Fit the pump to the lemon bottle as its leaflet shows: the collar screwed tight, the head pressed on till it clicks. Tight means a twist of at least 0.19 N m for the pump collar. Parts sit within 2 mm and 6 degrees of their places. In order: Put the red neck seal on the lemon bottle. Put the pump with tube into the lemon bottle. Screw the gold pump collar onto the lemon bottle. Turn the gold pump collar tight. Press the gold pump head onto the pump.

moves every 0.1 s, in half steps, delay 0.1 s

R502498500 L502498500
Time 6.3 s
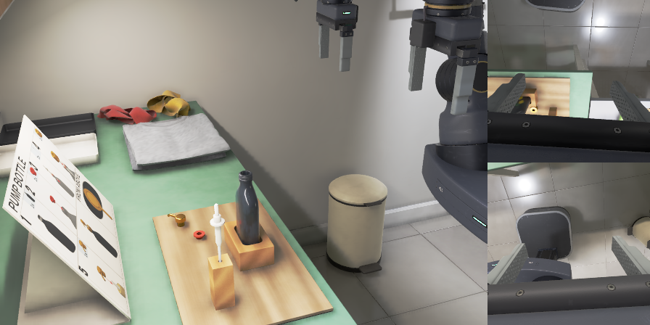C526 R546577527500600500478500597110e616511562 L571569438500600500522500403110e644510410

B503497500
B510489500
B519479500
B528468500
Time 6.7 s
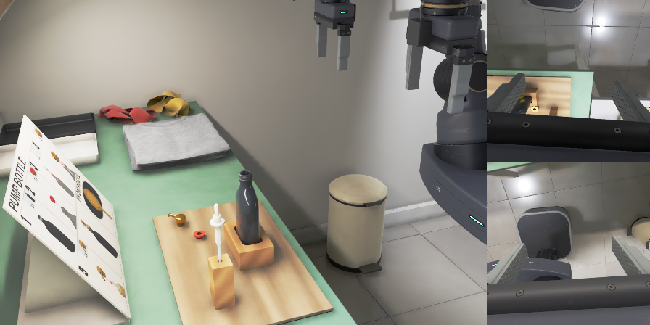C526 R542576529500600500478500597110e611511565 L567569440500600500522500403110e640510414

B535461500
L498500504 B540455500
B542453500
B543452500
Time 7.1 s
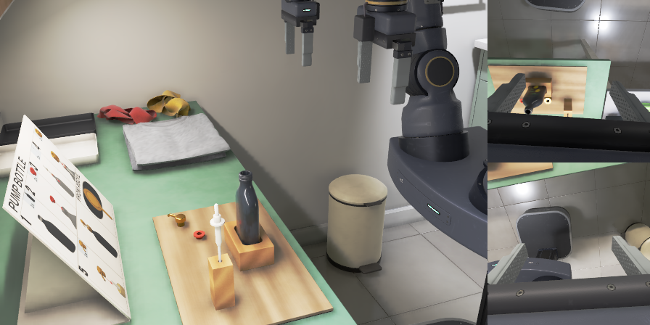C526 R522577544500600500478500597110e591511579 L547569454500600500522500403110e620510428

B538457499
B534462499
B526471500
B517481500
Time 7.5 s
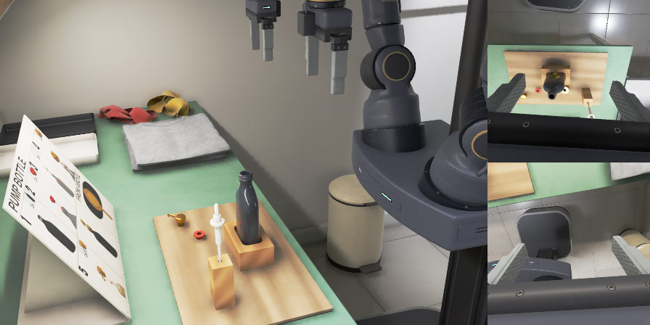C526 R504577557500600500478500597110e574511591 L529569467500600500522500403110e603510440

B508491500
hold
hold
hold
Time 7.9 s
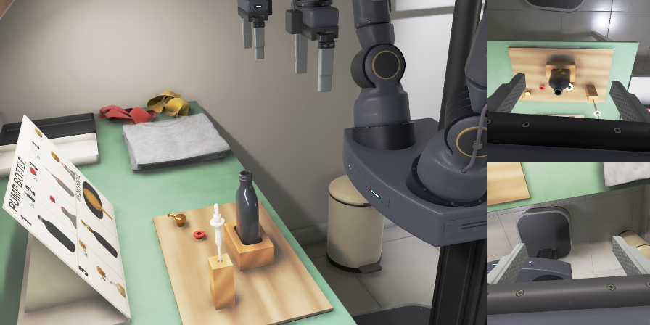C526 R502577558500600500478500597110e572511593 L527569468500600500522500403110e601510441

hold
hold
hold
hold
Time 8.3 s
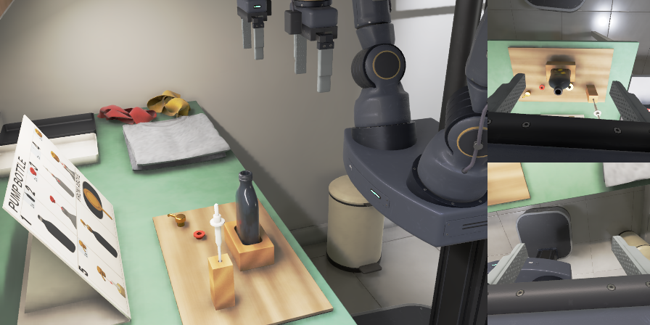C526 R502577558500600500478500597110e572511593 L526569469500600500522500403110e600510441

L482516504500496500460
L458534509500492500460
R500500500 L436556513500486500460
L426566515500482500460
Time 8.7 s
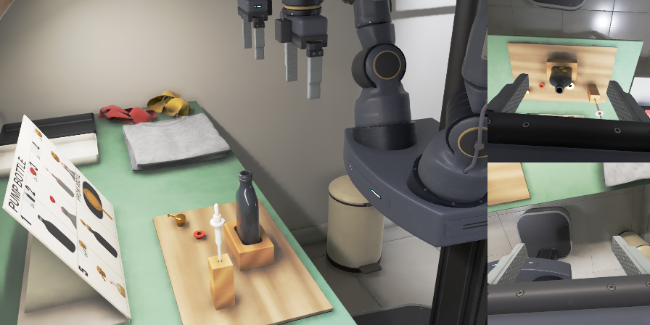C526 R502577558500600500478500597110e572511593 L519576470501600500527500404087e592510444

L418576517500478500460
L420576517500476502467
L420580517500474502500
L422582517500474502500
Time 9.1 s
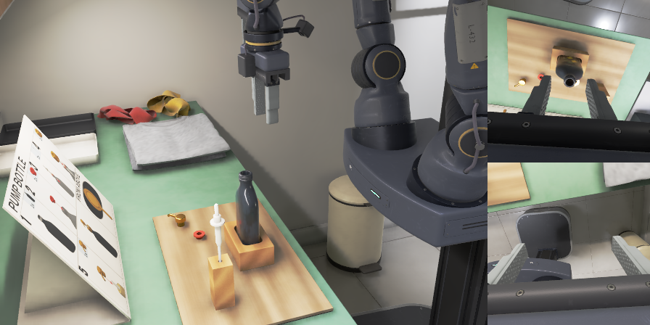C526 R502577558500600500478500597110e572511593 L502592474501600500543499410040e573513450

L424584517500474502500
L426586517500474502500
L430588515500474502500
L436590515500476502500
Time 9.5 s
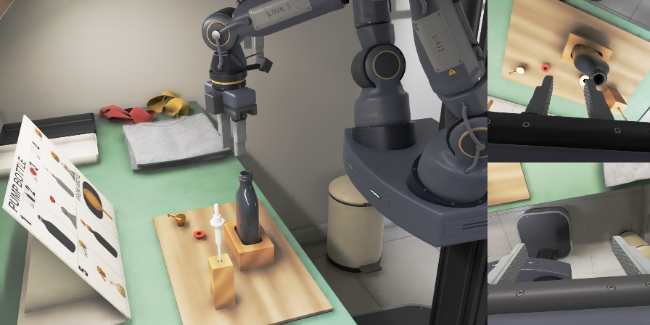C526 R502577558500600500478500597110e572511593 L486610478501600500559499419040e555521457

L438594513500476502500
L442596511500476502500
L450600509502476502500
L458600507502478502500
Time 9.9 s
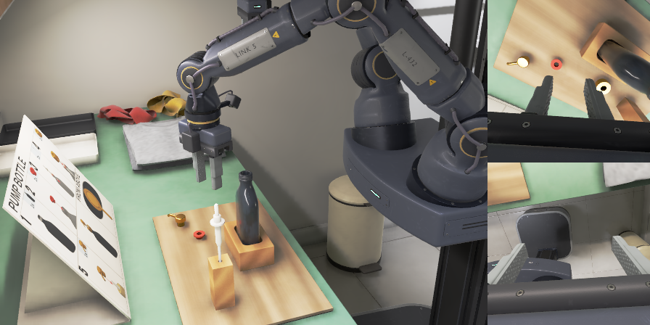C526 R502577558500600500478500597110e572511593 L474630481501600500572499430040e540534463

L470594506500480502500
L482578506500486502500
L494554502500490502500
L500536500500494502500
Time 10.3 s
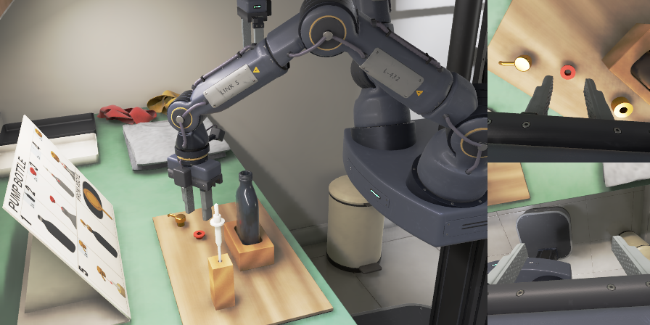C526 R502577558500600500478500597110e572511593 L469647482501600500579499439040e532544466

L502516498
L502504498
hold
hold
hold
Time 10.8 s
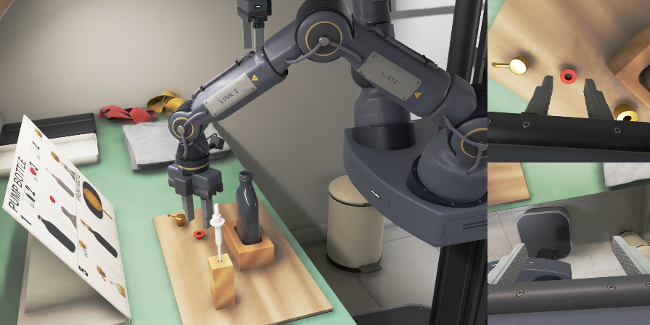C526 R502577558500600500478500597110e572511593 L469649482500600500580500440040e531545467

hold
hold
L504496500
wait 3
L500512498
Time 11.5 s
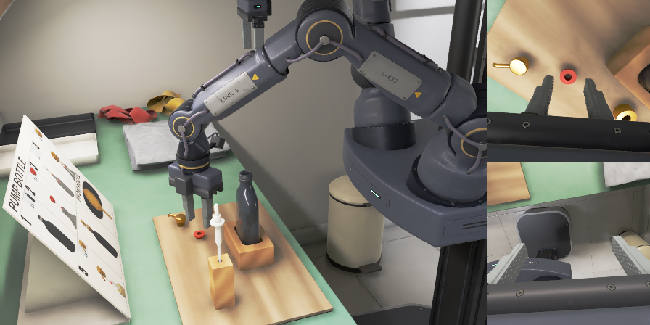C526 R502577558500600500478500597110e572511593 L469649482500600500580500440040e532545467

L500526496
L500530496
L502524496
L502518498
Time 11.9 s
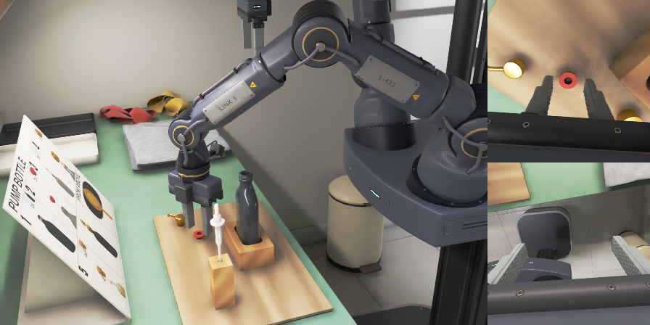C526 R502577558500600500478500597110e572511593 L469655481500600500580500440040e530548467

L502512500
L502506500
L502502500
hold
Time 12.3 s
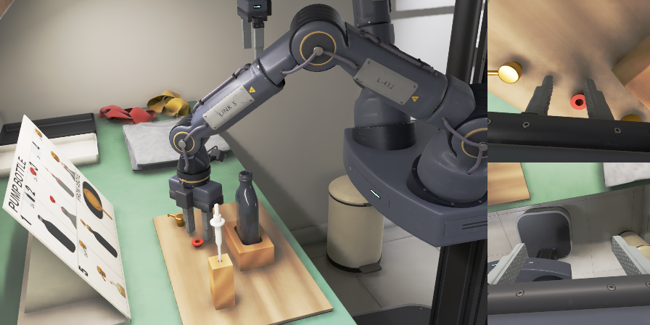C526 R502577558500600500478500597110e572511593 L469657481500600500580500440040e529549467

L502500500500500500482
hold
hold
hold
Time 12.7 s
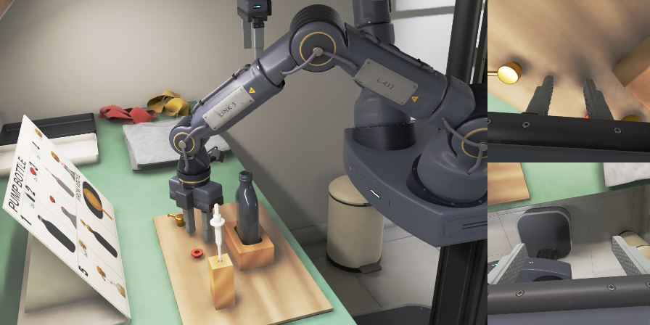C526 R502577558500600500478500597110e572511593 L469657482500600500580500440024e529550467

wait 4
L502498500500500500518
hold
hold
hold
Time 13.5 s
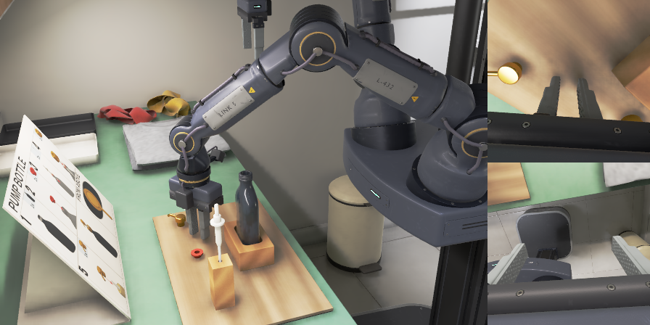C526 R502577558500600500478500597110e572511593 L469657482501600500580499440032e529550467

hold
L502498498
L502492498
L502478498
L502468500
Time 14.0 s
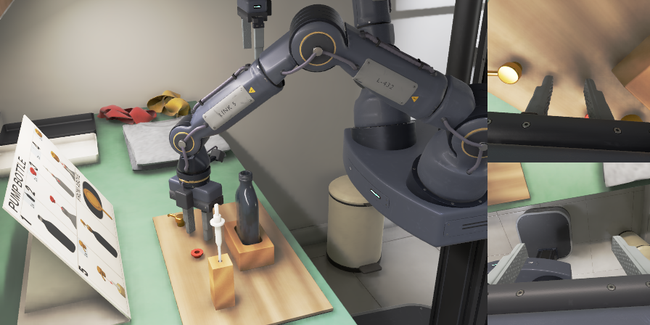C526 R502577558500600500478500597110e572511593 L469656481501600500580499440040e530549467

L502466500
L502472500
L502482500
L502490500
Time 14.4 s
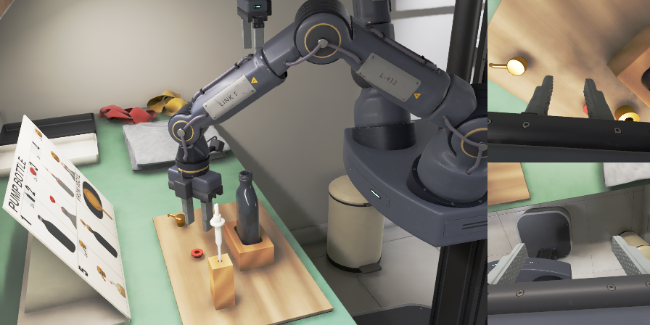C526 R502577558500600500478500597110e572511593 L469650482501600500580499440040e531546467

hold
L502498498
hold
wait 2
L504498474
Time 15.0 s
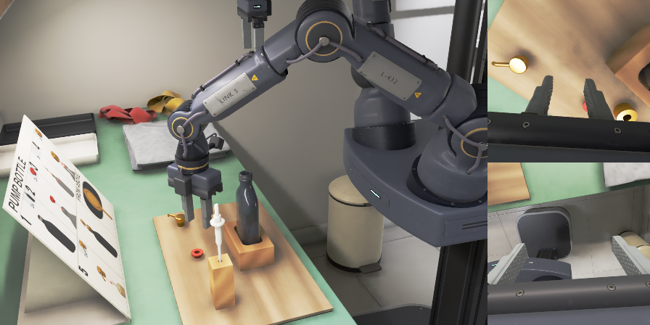C526 R502577558500600500478500597110e572511593 L469649481501600500580499440040e532545467

L505498450
L505498430
L505500432
L505498446
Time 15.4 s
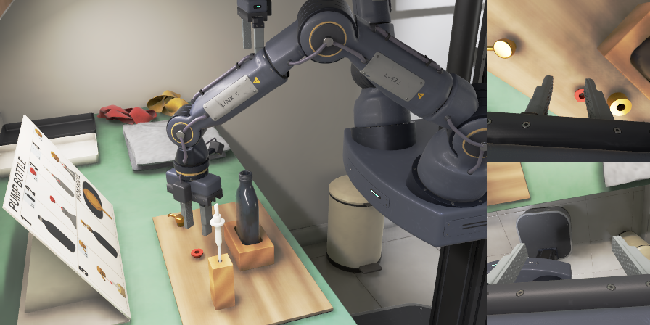C526 R502577558500600500478500597110e572511593 L469649471501600500580499440040e532545460

L502498464
hold
L502498494
hold
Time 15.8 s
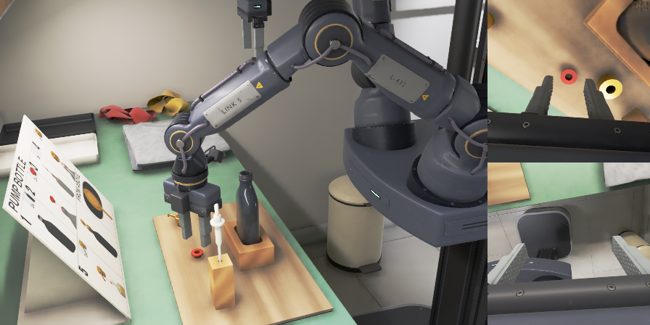C526 R502577558500600500478500597110e572511593 L470649465501600500580499440040e533545457

hold
L500512500
L500524498
L500530498
L502524498
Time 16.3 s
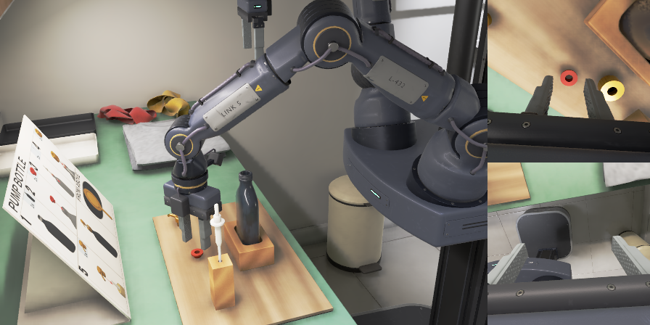C526 R502577558500600500478500597110e572511593 L469652465501600500580499440040e531547458

L502518500
L504512500
L504506500
L504504498
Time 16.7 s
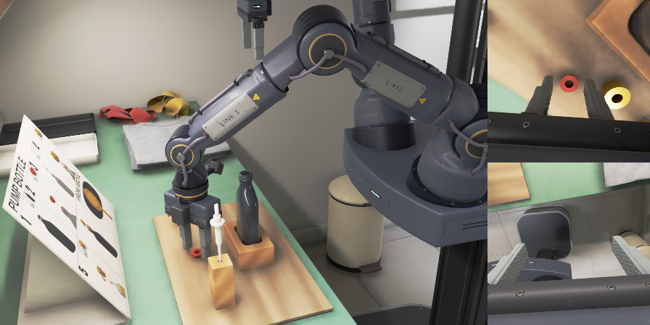C526 R502577558500600500478500597110e572511593 L469656465501600500580499440040e530549458

hold
hold
L500498500500500502482
hold
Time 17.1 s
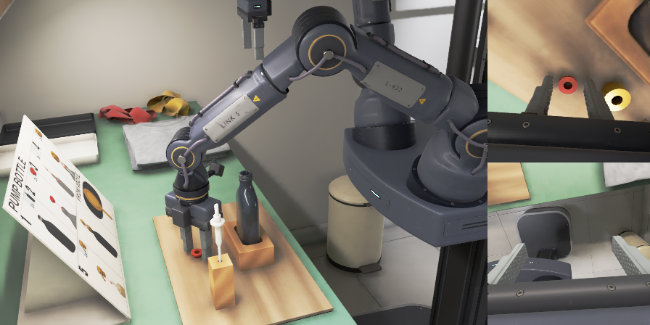C526 R502577558500600500478500597110e572511593 L470657464501600500580499440040e530549458

hold
hold
hold
hold
L508474498504496498490
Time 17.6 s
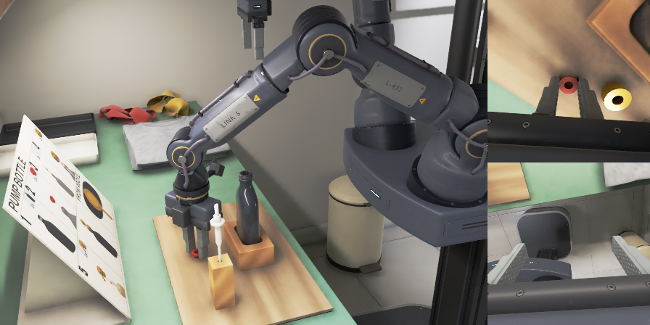C526 R502577558500600500478500597110e572511593 L469657464500600500580500440024e530549458

L514448496506494496500
L524422494510490492500
L534408494516486490500
L540398490520482488500
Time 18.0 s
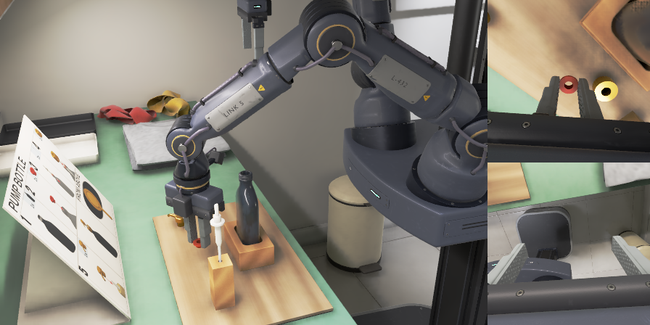C526 R502577558500600500478500597110e572511593 L473645464504600505583500444023e536541453

L544396489522480488500
L548400491522480488500
L550400493522480488500
L552402495522480488500
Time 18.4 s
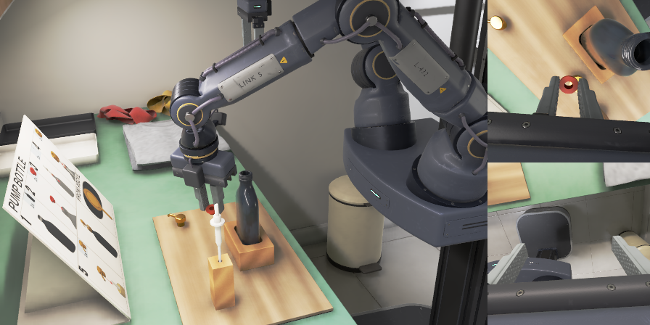C526 R502577558500600500478500597110e572511593 L481624462509597521590501456023e547530446

L552406499520482490500
L552430507518484492500
L548456513514488494500
L534490514510492496500
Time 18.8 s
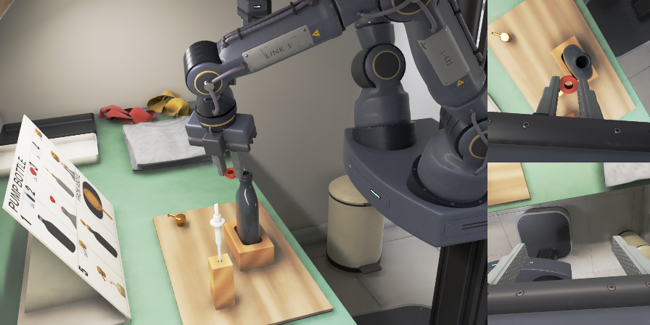C526 R502577558500600500478500597110e572511593 L492608462512593535595500468023e559523441

L518508514
L506512508502498500500
hold
hold
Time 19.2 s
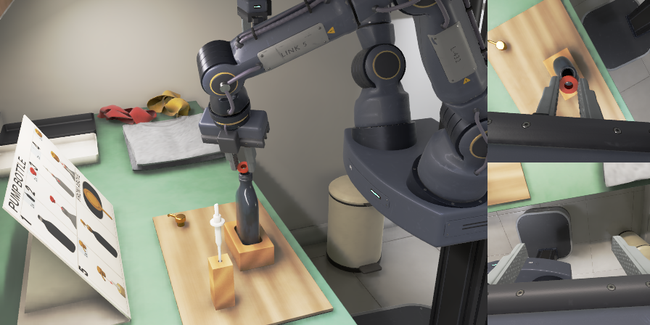C526 R502577558500600500478500597110e572511593 L495609464512591539596500471023e560523441

hold
L504502510
L506506518
L506510516e496504496
L504512506
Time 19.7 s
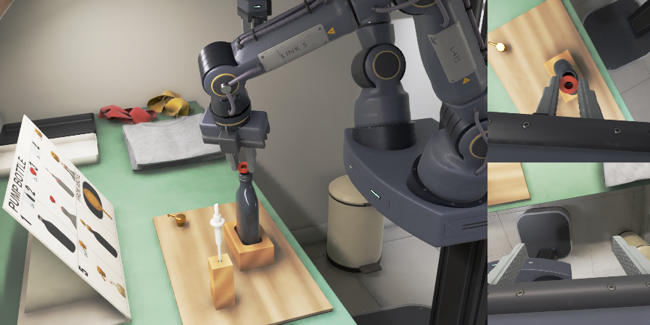C526 R502577558500600500478500597110e572511593 L495609466512591539596500471023e560523441

L502510498
hold
L500502496
L500500496494500500500
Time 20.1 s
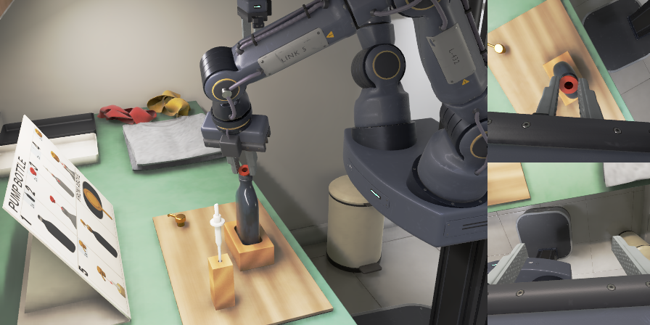C526 R502577558500600500478500597110e572511593 L495611466512591539596500471023e559523440

L502502498482500504500
L504500502470500510500
L504500502464500512500
L502500502464500512500
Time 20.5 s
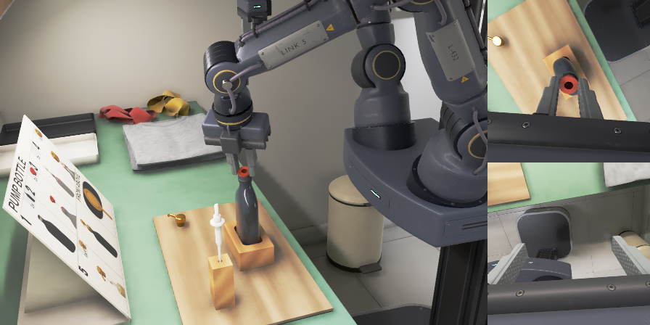C526 R502577558500600500478500597110e572511593 L495612466508597525596500471023e562520446

L502500504464500510500
L504500504468500510500
L502500502480500506500
hold
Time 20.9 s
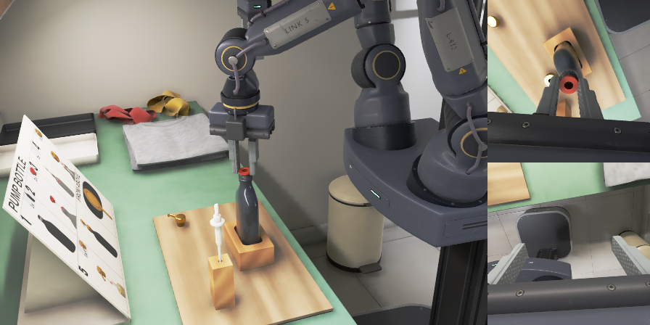C526 R502577558500600500478500597110e572511593 L496612467500600501596500471023e564517453

hold
hold
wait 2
L504500502
hold
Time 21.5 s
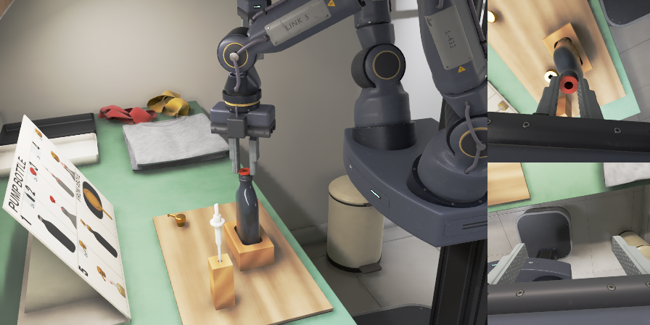C526 R502577558500600500478500597110e572511593 L496612467500600500596500471023e564517453

hold
hold
L502500498
L502502498500500500517
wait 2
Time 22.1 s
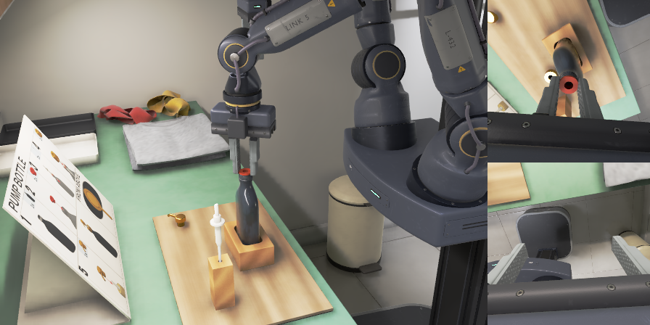C526 R502577558500600500478500597110e572511593 L496612467500600500596500471023e564517453

hold
hold
hold
L502496498
L496484480500494500500
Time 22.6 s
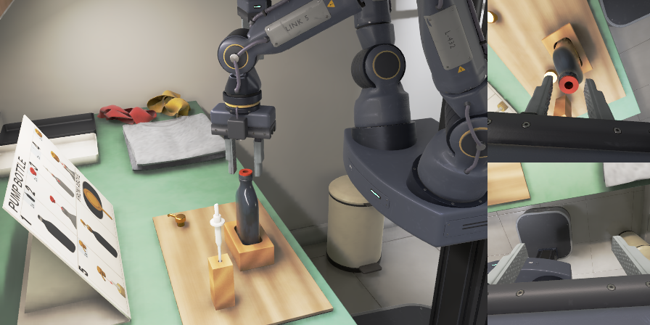C526 R502577558500600500478500597110e572511593 L496613467500600500596500471040e564517453

L489472456500488500500
L479468428500480500500
L473470406500474500500
L471476396500472500500
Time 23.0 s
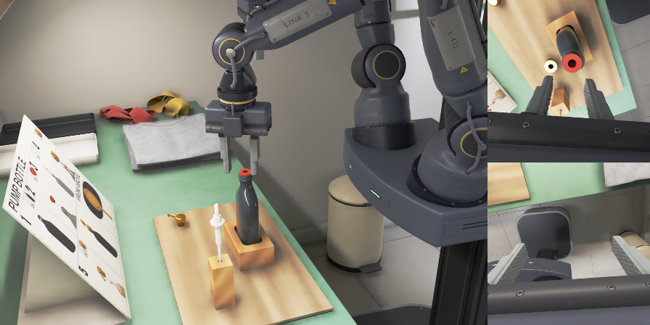C526 R502577558500600500478500597110e572511593 L492608456500600500598500481040e563518450

L471482392500472500494
L475490404500474500500
L481496420498480500500
L487502446498488502504
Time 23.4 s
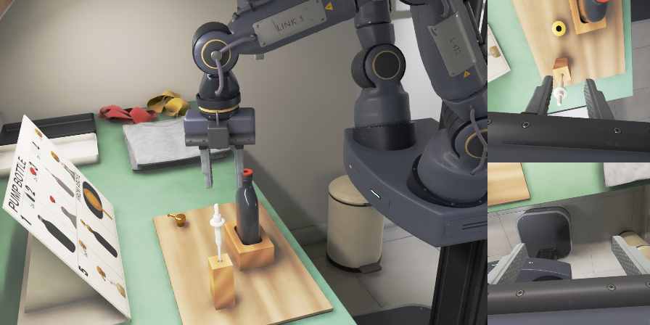C526 R502577558500600500478500597110e572511593 L486605435501600501600499500034e559522445

L492506466500492502500
hold
L500502496
hold
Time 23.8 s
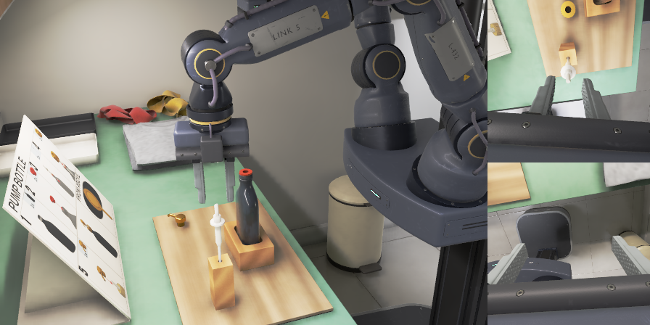C526 R502577558500600500478500597110e572511593 L484606429500600501600500505034e557523444

L502498500
hold
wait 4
L502514500
L502532498
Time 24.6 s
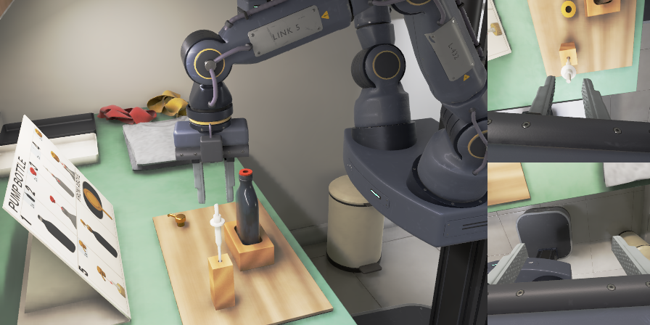C526 R502577558500600500478500597110e572511593 L484606429500600500600500505034e557523444

L504538498
L502534500
L502524502
L502514502
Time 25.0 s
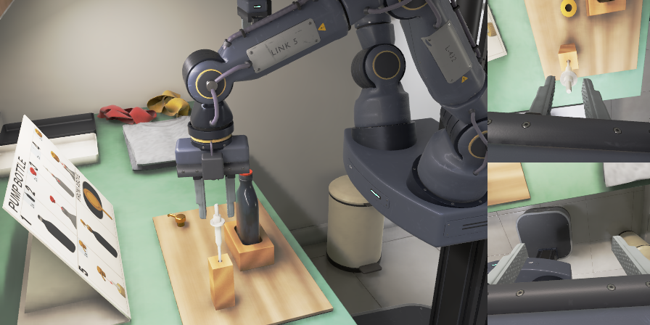C526 R502577558500600500478500597110e572511593 L484614429500600500600500505034e555525443

hold
L502500500
L504498500500500500466
hold
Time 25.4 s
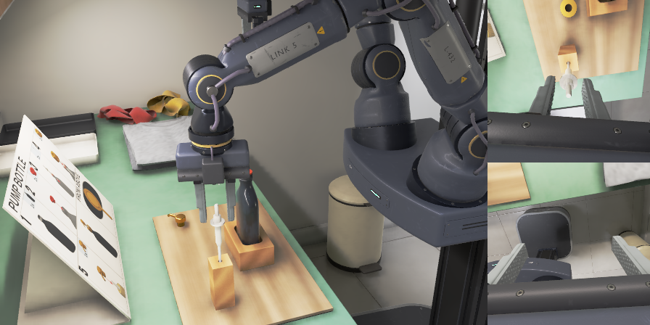C526 R502577558500600500478500597110e572511593 L484615429500600500600500505034e555525443

L502498500
hold
hold
hold
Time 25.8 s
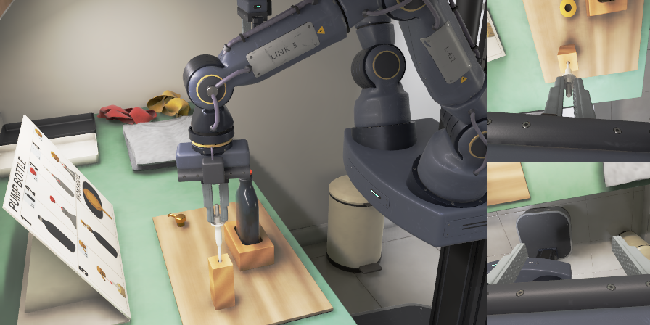C526 R502577558500600500478500597110e572511593 L484615429500600500600500505011e555525443

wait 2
L502474500500496500500
L502446500500492500500
L504416502498484500500
L504400502498476500500
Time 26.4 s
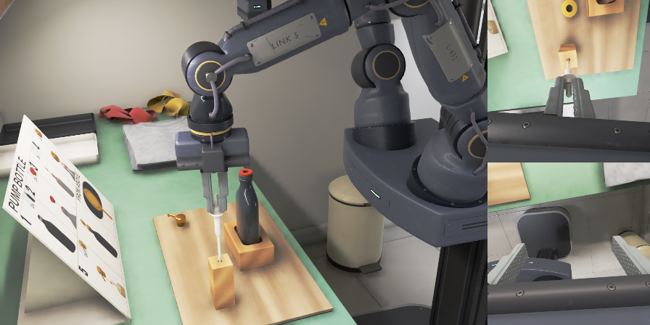C526 R502577558500600500478500597110e572511593 L484605429500600500599500511011e557523444

L504392506500470500500
L506396514500468500500
L513412542500468500500
L521426570500466500500
